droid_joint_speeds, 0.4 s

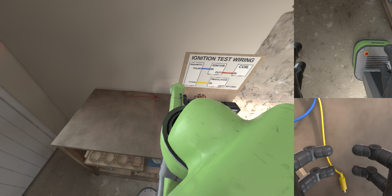R joints 60 -18 90 35 101 151 -42, 216 -569 39, -29 -2 -96, -7 100 0, 27, tips 18 -22 130, 18 21 131, -18 21 130, -18 -21 130. L joints 26 -22 71 61 55 -141 119, 429 365 -22, 0 0 -100, 0 -100 0, 126, tips 18 74 147, 18 -74 147, -18 -74 147, -18 74 147. Torso joints 666. Base. Head -48 42. Camera 88 -63 669, 50 -55 -67, -74 -67 0

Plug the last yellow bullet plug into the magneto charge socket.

[-0.14, 0.13, -0.22, 0.05, 0.12, -0.15, 0.03, 0.79, 0.000, 0.000, 0.000, 0.000, 0.000, 0.000, 0.000, 0.000, 0.000, 0.000, 0.000, 0.000, 0.00, 0.00, 0.00, 0.00, 0.00, 0.00, 0.00, 0.00, 0.000, 0.000, 0.000, 0.000, 0.000, 0.000, 0.000, 0.000, 0.000, 0.000, 0.000, 0.000, 0.000, 0.000, 0.000, 0.000, 0.00, 0.00]
